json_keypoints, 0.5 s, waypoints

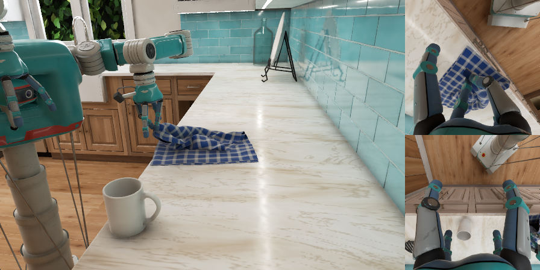R 418 1 233, 0 0 -100, 0 100 0, 126, tips 0 -73 123, 72 0 123, 0 72 123, -72 0 123. L 370 337 115, 6 5 -100, -65 -75 -8, 0, tips 0 1 122, 75 0 122, 0 -9 129, -78 0 121. Camera 1141 -23 401, -77 53 -36, 58 81 -3
{"right": {"points": [418.4, 0.9, 352.9, 418.2, -72.2, 232.9, 418.2, 73.9, 232.9], "thumb": [0.0, -72.5, 123.2], "index": [72.4, 0.0, 123.3], "middle": [0.0, 72.4, 123.3], "ring": [-72.4, 0.0, 123.3]}, "left": {"points": [362.8, 330.2, 234.2, 363.1, 329.3, 113.8, 376.1, 344.3, 115.4], "thumb": [0.0, 1.2, 122.3], "index": [75.3, 0.0, 121.7], "middle": [0.0, -8.6, 128.6], "ring": [-78.3, 0.0, 121.2]}}

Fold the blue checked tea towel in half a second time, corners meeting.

{"right": {"points": [418.4, 0.8, 352.8, 418.2, -72.3, 232.8, 418.2, 73.8, 232.8]}, "left": {"points": [361.2, 303.0, 171.3, 374.5, 317.0, 52.5, 386.2, 332.5, 57.3], "thumb": [0.0, -20.7, 105.4], "index": [76.2, 0.0, 121.6], "middle": [0.0, 37.0, 93.9], "ring": [-78.2, 0.0, 121.2]}}
